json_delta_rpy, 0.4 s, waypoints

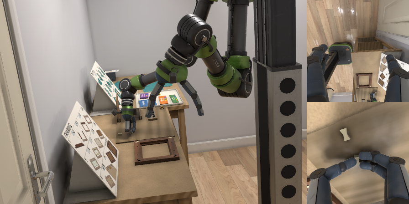R 523 -299 811, -2 -7 -100, -23 -97 7, 4, tips 0 -11 129, 12 10 131, -12 10 131. L 358 496 1157, 2 2 -100, 99 -14 2, 126, tips 0 75 145, 12 -74 147, -12 -74 147. Base. Camera 446 1558 1502, -3 -96 -28, -99 6 -11

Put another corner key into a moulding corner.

{"right": {"position": {"x": -0.6, "y": 1.8, "z": 19.3}, "rotation": {"roll": 0.0, "pitch": 0.1, "yaw": -0.5}, "grip": 0.00, "thumb": {"thumb_x": 0.0, "thumb_y": 2.8, "thumb_z": -1.3}, "index": {"index_x": 0.0, "index_y": -2.3, "index_z": -1.4}, "middle": {"middle_x": 0.0, "middle_y": -2.4, "middle_z": -1.7}}, "left": {"position": {"x": 0.1, "y": 0.1, "z": -0.1}}, "base": {"forward": 0.0, "left": -0.1, "turn_left": 0.0}}
